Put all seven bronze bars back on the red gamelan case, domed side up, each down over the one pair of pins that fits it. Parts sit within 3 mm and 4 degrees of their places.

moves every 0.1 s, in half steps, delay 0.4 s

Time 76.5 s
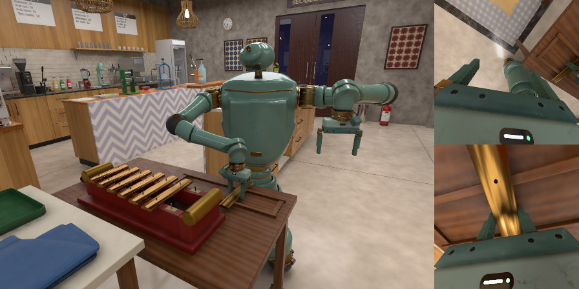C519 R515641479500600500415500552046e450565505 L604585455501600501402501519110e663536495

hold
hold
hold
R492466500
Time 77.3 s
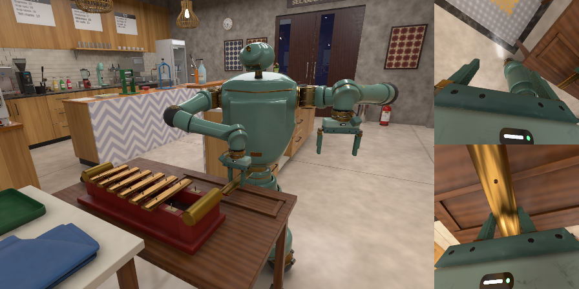C519 R515626479500600500415500552046e449555504 L604585455501600501402501519110e663536495

R432436456
R425460440500500500500
R423476433
R423488431
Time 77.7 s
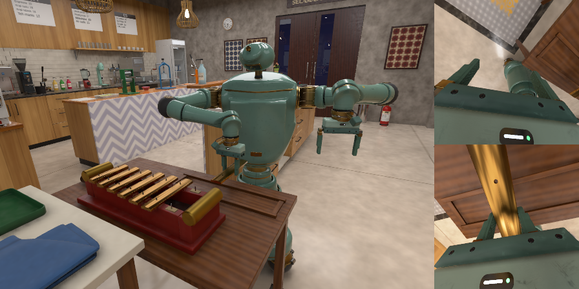C519 R507610477500600500415500552046e443545507 L604585455501600501402501519110e663536495

R424492429499500501500
R424494429
R424492429
R422492428
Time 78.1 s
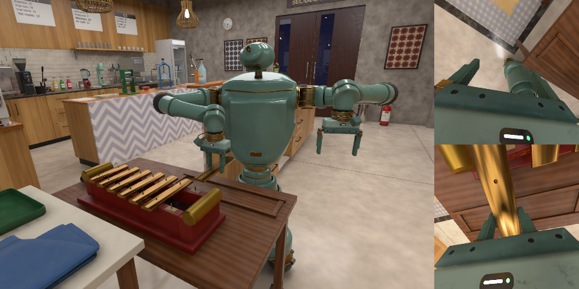C519 R491604464501600501414500552046e437542512 L604585455501600501402501519110e663536495

R425494430499500501500
R433498437
R442502445
R460506461
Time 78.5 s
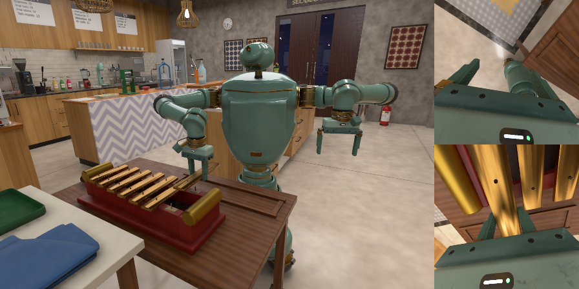C519 R475604449500600501414500551046e437544511 L604585455501600501402501519110e663536495

R473508476
R488502489
hold
R501492501
